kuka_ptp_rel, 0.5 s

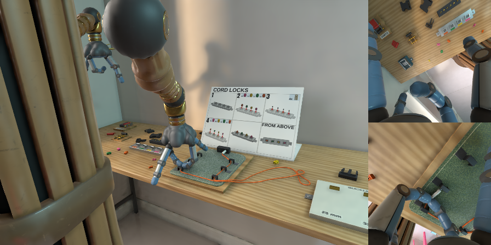R joints 13 -11 -27 80 -7 -67 127, 413 -112 15, 5 -2 -100, -35 -94 0, 0, tips 0 -9 163, 146 0 157, 0 8 163, -146 0 157. L joints 8 9 4 106 -1 -115 78, 578 342 344, 0 0 -100, 0 -100 0, 195, tips 0 110 179, 144 0 159, 0 -110 179, 26 0 114. Torso joints 726. Base. Camera -325 -431 419, 89 36 -27, 36 -93 -8

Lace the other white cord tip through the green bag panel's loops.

R: GRIP(0.5)
R: SET_thumb({thumb_x 0.0, thumb_y -0.1, thumb_z -1.6})
R: SET_index({index_x -6.7, index_y 0.0, index_z 5.3})
R: SET_middle({middle_x 0.0, middle_y -2.3, middle_z -2.2})
R: SET_ring({ring_x 10.5, ring_y 0.0, ring_z 7.5})
